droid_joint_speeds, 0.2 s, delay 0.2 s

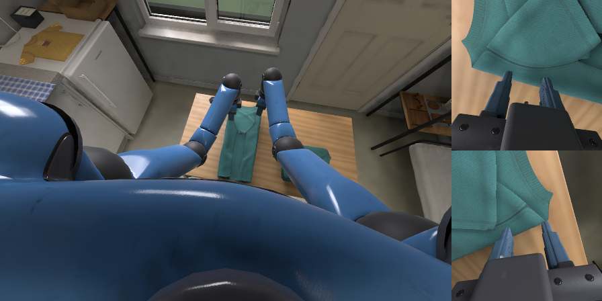R joints -16 37 59 0 -95 -61, 632 -62 891, 2 0 -100, 97 -23 2, 44. L joints -15 24 81 0 -103 -67, 570 85 893, 4 -2 -100, -99 -15 -4, 43. Torso joints 720. Base. Camera 86 12 1620, 36 8 -93, 21 -98 0

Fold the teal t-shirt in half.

[-0.01, 0.08, -0.19, 0.02, 0.06, -0.36, 0.53, 0.04, 0.38, -0.70, -0.01, 0.25, -0.26, 0.54, 0.000, 0.000, 0.000, 0.00]
